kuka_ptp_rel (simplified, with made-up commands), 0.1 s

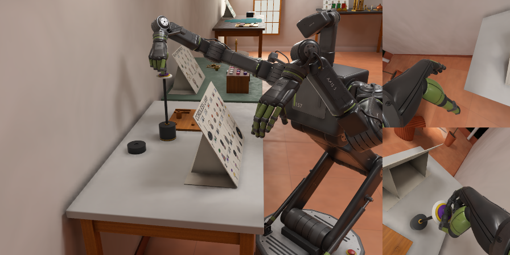R joints 120 59 -89 49 117 -99 -51, 499 -458 300, 0 1 -100, 62 78 0, 8, tips 18 30 106, 18 63 108, 7 44 66, -10 40 58, -21 40 53. L joints 87 30 -36 89 51 -115 33, 550 215 296, 0 0 -100, -100 0 0, 96, tips 15 12 123, 21 -106 124, 4 -106 125, -13 -107 122, -28 -104 102. Torso joints 284. Base. Camera 1267 873 708, -51 -76 -40, -82 57 -3

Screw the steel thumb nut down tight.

R: PTP_REL {A1 1.03, A2 2.94, A3 -0.57, A4 6.81, A5 -4.43, A6 4.26, A7 11.37}
R: GRIP(0.0)
R: SET_thumb({thumb_x 0.8, thumb_y -1.0, thumb_z 0.0})
